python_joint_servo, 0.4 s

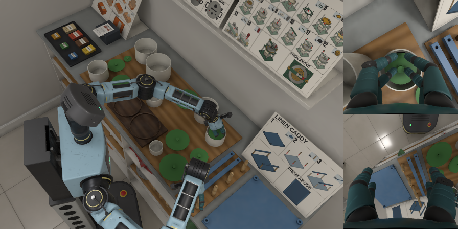R joints 103 62 -81 112 -76 106 143, 420 -250 274, 0 0 -100, 0 100 0, 112, tips 19 -66 131, 19 66 131, -19 66 131, -19 -66 131. L joints 80 13 -85 52 -113 66 -54, 686 96 92, 41 -4 -91, -10 -99 0, 13, tips 19 15 131, 19 -14 131, -19 -16 131, -19 16 131. Torso joints 678. Base. Camera 189 -650 1492, 17 53 -83, 97 -25 4
right.servo_j([1.790, 1.075, -1.408, 1.958, -1.334, 1.857, 2.496])
right.gripper.move(0.112)
right.move_thumb(0.019, -0.066, 0.131)
right.move_index(0.019, 0.066, 0.131)
right.move_middle(-0.019, 0.066, 0.131)
right.move_ring(-0.019, -0.066, 0.131)
left.servo_j([1.399, 0.235, -1.491, 0.911, -1.975, 1.150, -0.939])
left.gripper.move(0.013)
left.move_thumb(0.019, 0.015, 0.131)
left.move_index(0.019, -0.014, 0.131)
left.move_middle(-0.019, -0.016, 0.131)
left.move_ring(-0.019, 0.016, 0.131)
torso.move(0.678)
base.move(0.000, 0.000, 0.000)

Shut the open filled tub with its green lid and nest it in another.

right.servo_j([1.791, 1.075, -1.408, 1.959, -1.333, 1.858, 2.497])
left.servo_j([1.419, 0.288, -1.485, 0.993, -1.971, 1.182, -0.918])
left.gripper.move(0.014)
left.move_index(0.019, -0.015, 0.131)
left.move_middle(-0.019, -0.015, 0.131)
left.move_ring(-0.019, 0.015, 0.131)
